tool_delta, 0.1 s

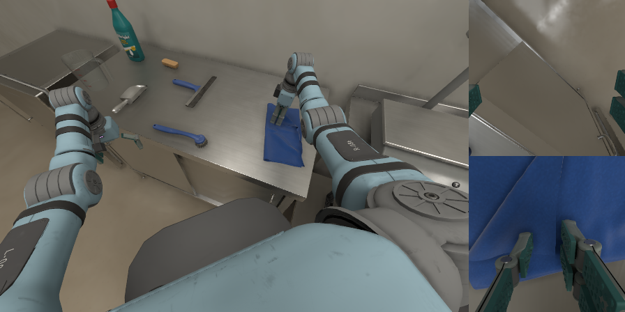R 180 542 532, -10 99 0, -40 -4 -92, 28. L -396 525 345, 0 100 0, -93 0 -37, 120. Camera 564, 0 85 53, 100 0 0

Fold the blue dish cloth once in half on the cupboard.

R500499501500500500500 L500500500
